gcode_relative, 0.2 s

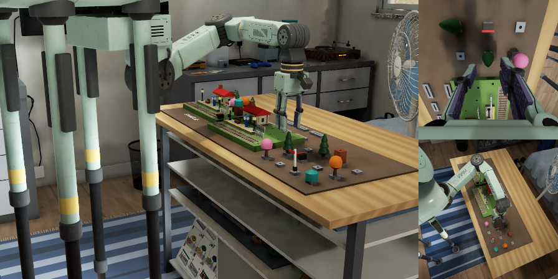R 487 -309 106, 0 0 -100, -95 32 0, 43. Base. Camera -673 -1133 478, 68 67 -29, 70 -71 0

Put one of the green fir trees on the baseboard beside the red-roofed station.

G91 G1 X0.9 Y-0.4 Z-11.0
